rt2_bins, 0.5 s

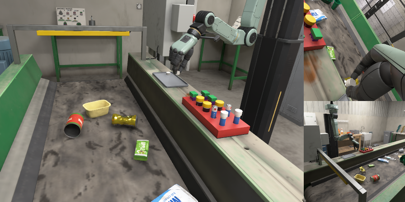R 571 144 302, 13 -15 -98, 88 47 4, 8, tips 19 38 148, 21 75 150, 8 54 76, -14 52 67. Base. Camera 997 1055 590, -29 -86 -41, -95 30 5

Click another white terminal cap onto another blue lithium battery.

0 136 203 138 132 130 138 255 129 129 128 128 127 128 128 128 128 128 128 128 128 128 128
